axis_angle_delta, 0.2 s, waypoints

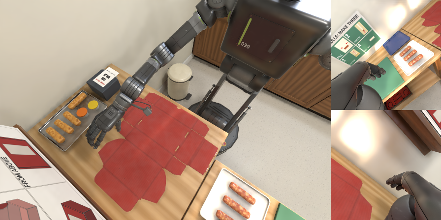R 693 -235 953, 46 -4 -89, 89 8 46, 96, tips 15 -12 123, 21 106 124, 4 106 125, -13 107 122, -28 104 102. L 284 400 1145, 0 0 -100, -100 0 0, 96, tips 15 12 123, 21 -106 124, 4 -106 125, -13 -107 122, -28 -104 102. Base. Camera 681 73 1539, -35 -33 -88, -67 74 -1

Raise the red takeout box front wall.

right position: -1.0 -0.9 -1.5; rotation: 0.53 0.71 -0.46 6.6; thumb: 0.0 0.0 0.0; index: 0.0 0.0 0.0; middle: 0.0 0.0 0.0; ring: 0.0 0.0 0.0; little: 0.0 0.0 0.0
left position: 0.0 0.0 0.0
base: 0.0 0.0 0.0
